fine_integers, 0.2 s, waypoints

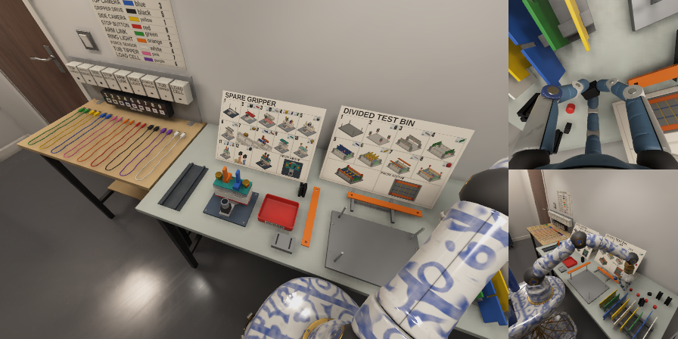R 527 -330 857, -1 -1 -100, 80 61 -1, 15, tips 0 -16 147, 13 7 146, -14 8 146. Base. Camera 14 177 1476, 63 22 -75, 33 -94 0
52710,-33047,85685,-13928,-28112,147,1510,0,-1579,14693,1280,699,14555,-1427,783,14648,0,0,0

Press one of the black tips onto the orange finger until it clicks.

52442,-31669,86655,-13921,-28105,140,25,0,-1009,14440,994,477,14390,-868,164,14291,-2,-7,-1
